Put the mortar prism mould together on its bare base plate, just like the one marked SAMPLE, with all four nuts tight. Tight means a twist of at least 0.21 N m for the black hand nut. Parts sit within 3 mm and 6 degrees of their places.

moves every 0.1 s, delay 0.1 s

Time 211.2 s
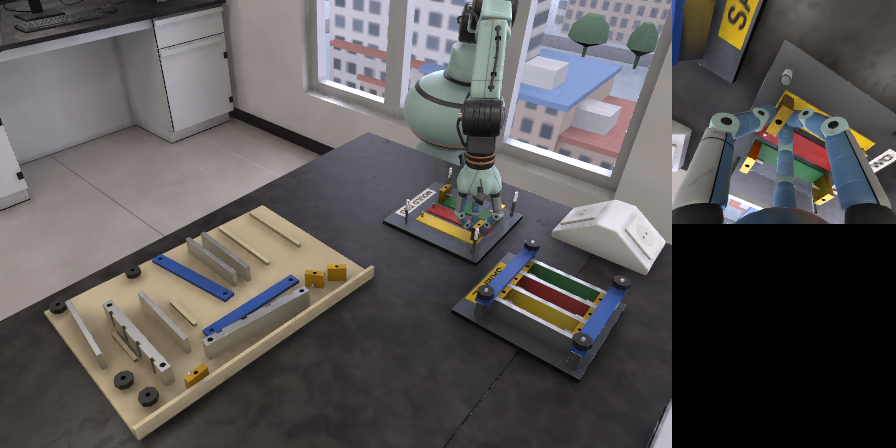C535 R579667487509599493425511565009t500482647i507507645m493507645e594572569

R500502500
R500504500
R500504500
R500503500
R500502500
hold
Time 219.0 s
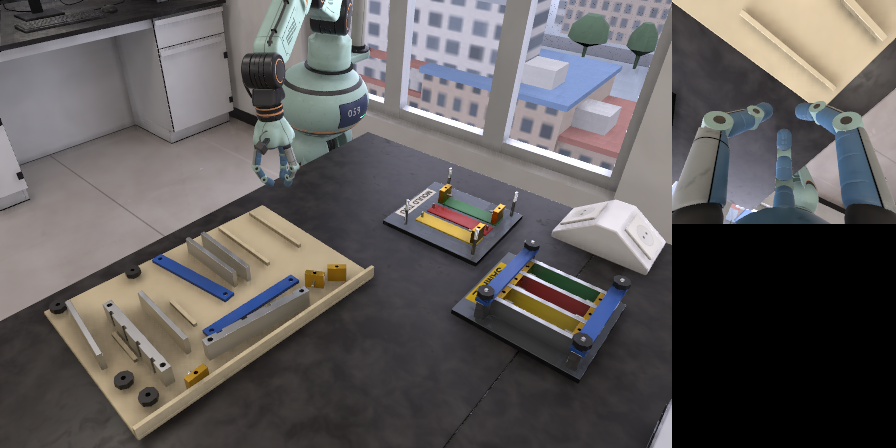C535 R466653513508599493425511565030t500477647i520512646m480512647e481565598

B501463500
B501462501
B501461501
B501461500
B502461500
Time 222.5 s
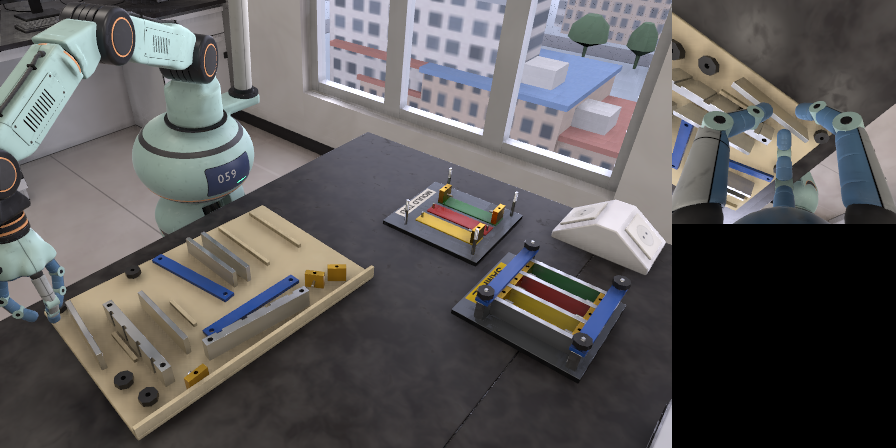C535 R378653406508599493424511564030t500477647i520512646m480512647e392565491

B501480500
B500482500
B500483500
B500485500
B501486500
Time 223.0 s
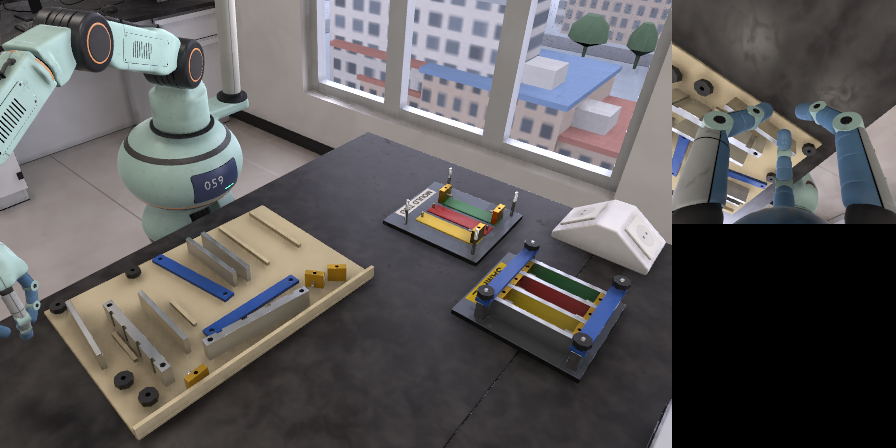C535 R371653398509599493424511564030t500477647i520512646m480512647e385565483

B501488500
B500489500
B500491500
B500493500
B500495500
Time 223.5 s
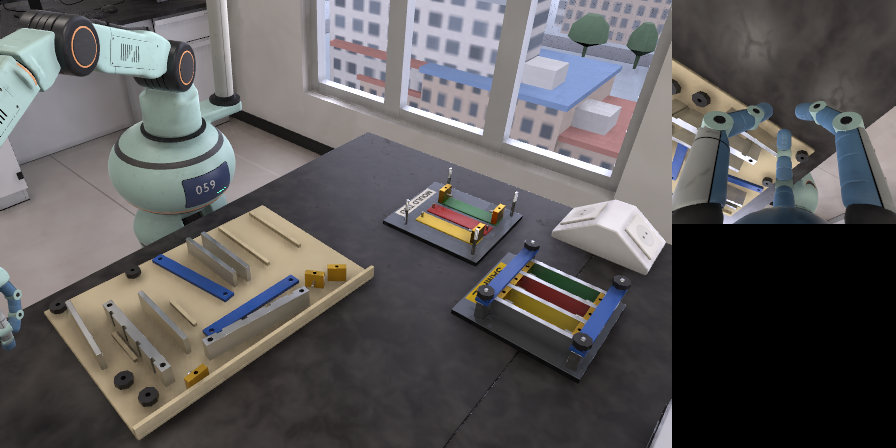C535 R367653393509599493424511564030t500477647i520512646m480512647e381565478

B500497500
B500498500
hold
hold
hold
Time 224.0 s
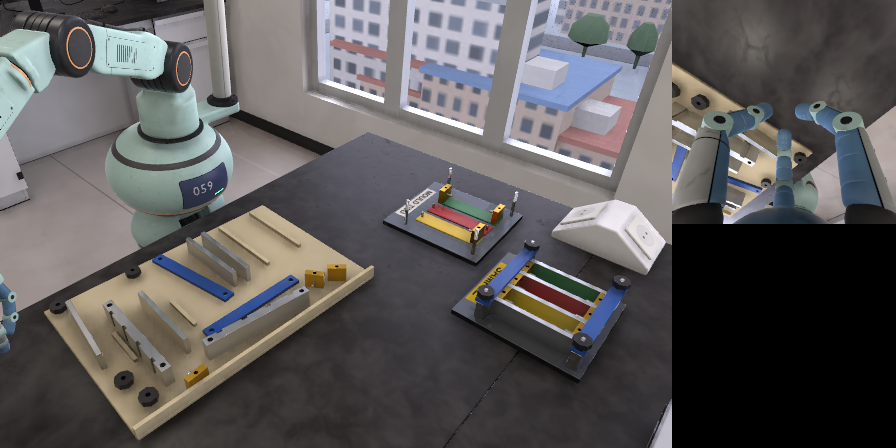C535 R366653392509599493424511564030t500477647i520512646m480512647e380565476

R507496500
R515492500
R527493499
R538495499501500501500
R545497499
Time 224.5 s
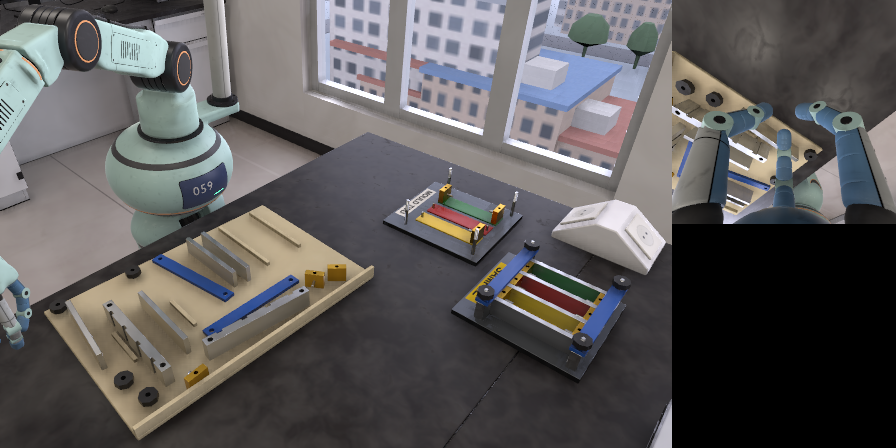C535 R375650391508599493424511564030t500477647i520512646m480512647e384562477

R548499499
R550500499501500500500
R551500498501500501500
R550500498
R550500499501500500500
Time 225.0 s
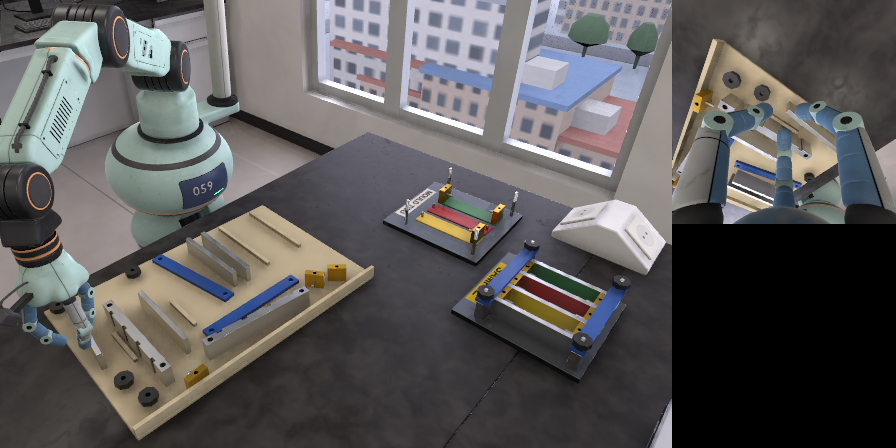C535 R402650391506600495424508564030t500477647i520512646m480512647e397561477

R549502499501500500500
R549506499
R549510499500500501500
R547514498
R541520499501500500500
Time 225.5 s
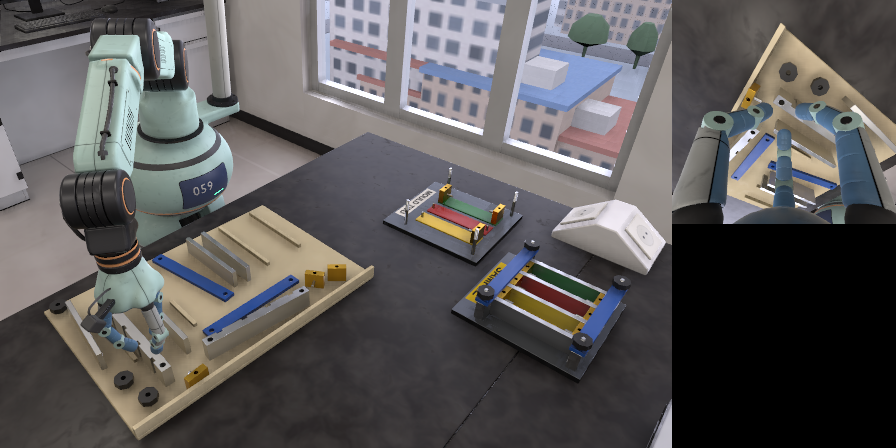C535 R428653390505600496424506565030t500477647i520512646m480512647e411567475

R533524499
R520523499
R510518500
R503510500
hold
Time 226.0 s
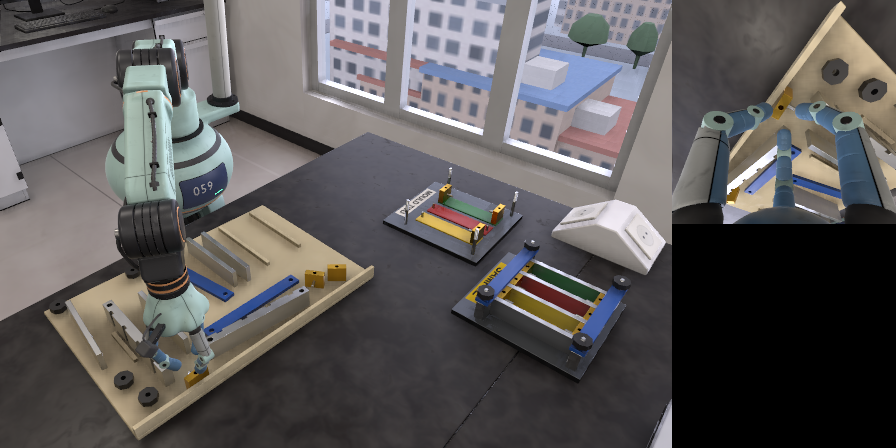C535 R441664390504600497424505565030t500477647i520512646m480512647e419579473

hold
R500500500
hold
R500504500
R500508500
R500511500
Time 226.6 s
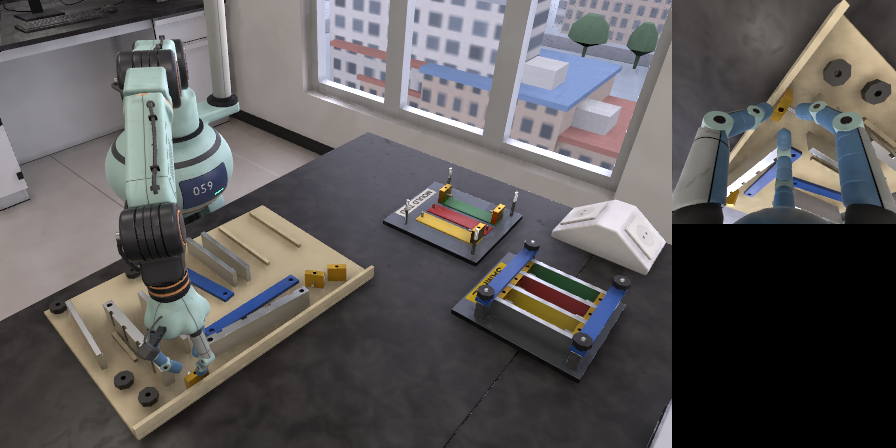C535 R441665389505600497424506565030t500477647i520512646m480512647e419579473

R501511500
R501509500
R500506500
R500504500
R500503500
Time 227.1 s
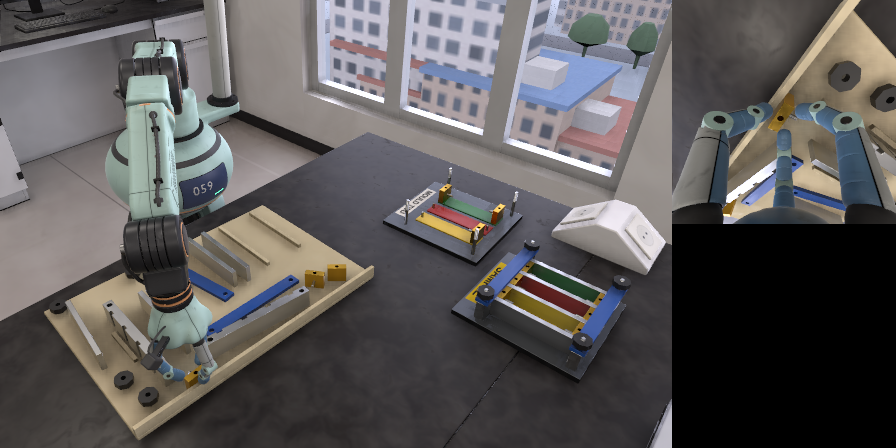C535 R441670389505600497424506565030t500477647i520512646m480512647e419582472

R500502499
hold
hold
Rt500506500i496497500m505497500
hold
Rt500506500i496497500m505497500
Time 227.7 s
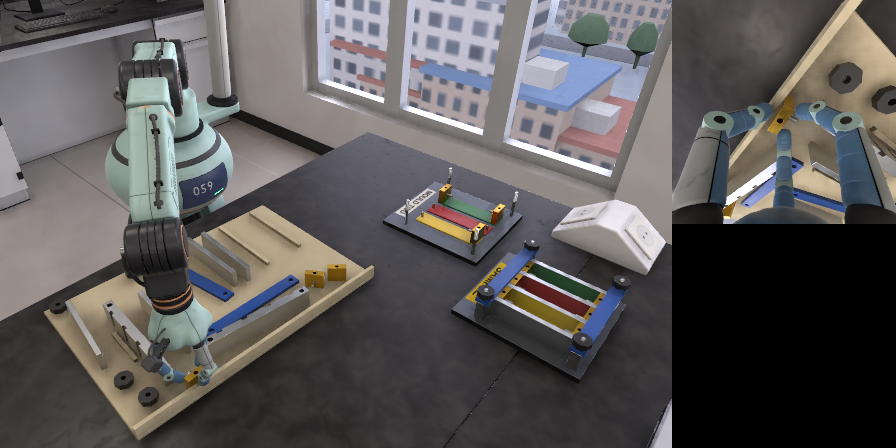C535 R441670389505600497424506565028t500478647i519511647m481511647e419583472

Rt500506500i496497500m505497500
Rt500501500i499500500m505497500
Rt500500499m506496499
Rm506495499
Ri501500500m506495499
